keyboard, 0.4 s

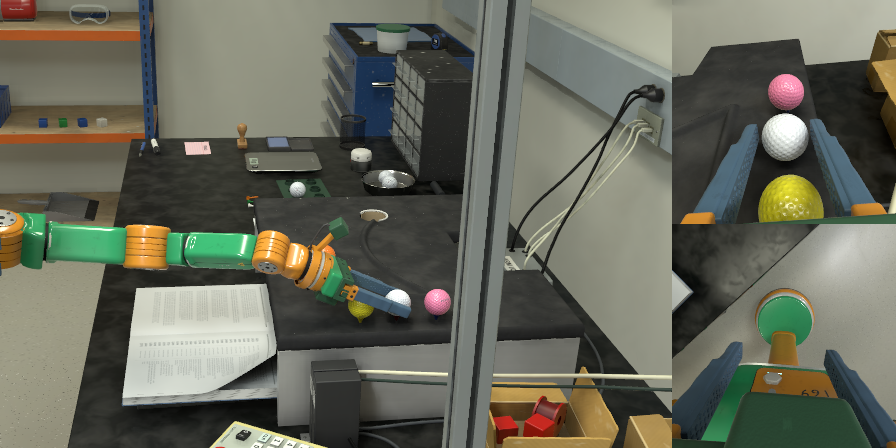R -462 523 1043, 0 100 0, -60 0 -80, 80. L 124 669 1301, 90 42 15, 16 0 -99, 50. Camera 702, 1 38 92, 100 -3 0

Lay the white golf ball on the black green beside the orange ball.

L> d1 f1 x4
